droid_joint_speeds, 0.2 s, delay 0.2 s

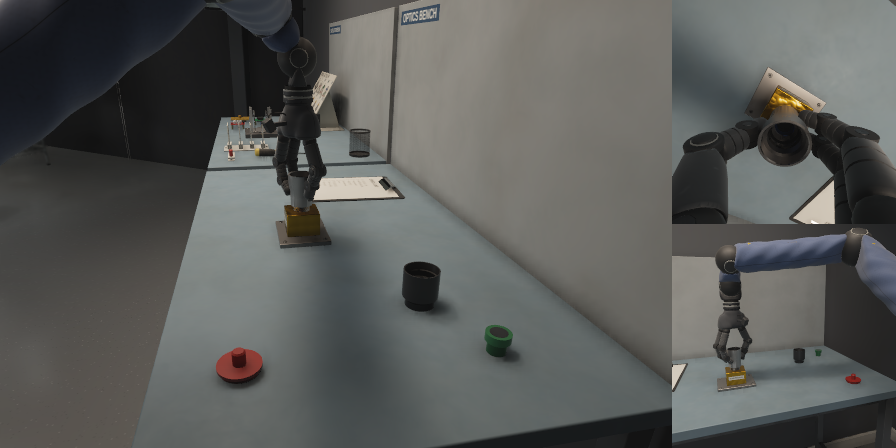R joints -23 129 21 94 -80 34 62, 681 -628 961, 0 -1 -100, 64 77 -1, 37, tips 0 -31 176, 15 28 177, -15 29 178. Torso joints 420. Base. Camera -209 -893 1244, 91 19 -37, 21 -98 1

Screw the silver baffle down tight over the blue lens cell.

[0.04, 0.05, -0.09, 0.02, 0.08, 0.04, 1.69, 0.86, 0.000, 0.000, 0.000, 0.000, 0.000, 0.000, 0.000, 0.000, 0.000, 0.003, 0.000, 0.000, 0.00]
